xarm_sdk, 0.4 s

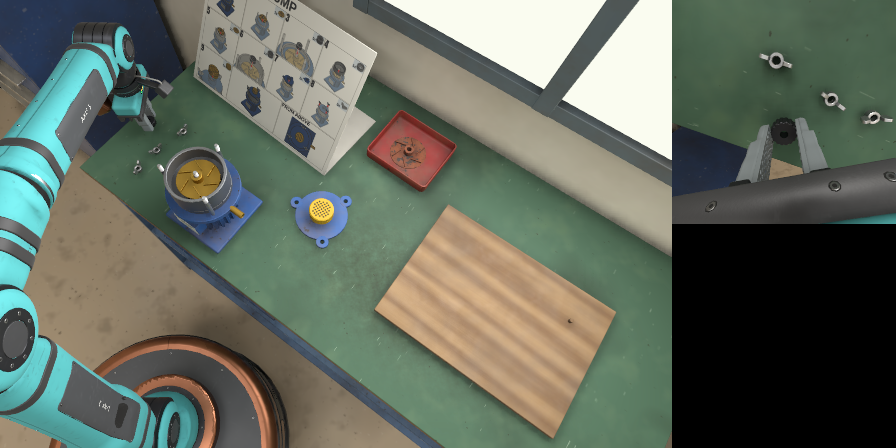R 692 182 41, 0 0 -100, -96 -28 0, 26. Camera 226 -367 922, 36 8 -93, 27 -96 2
arm.set_servo_cartesian([691.9, 181.5, 40.9, -180.0, 0.0, -73.7])
arm.set_gripper_position(203)

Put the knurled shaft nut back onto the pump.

arm.set_servo_cartesian([667.0, 147.1, 125.1, -179.9, 0.0, -67.9])
arm.set_gripper_position(3)
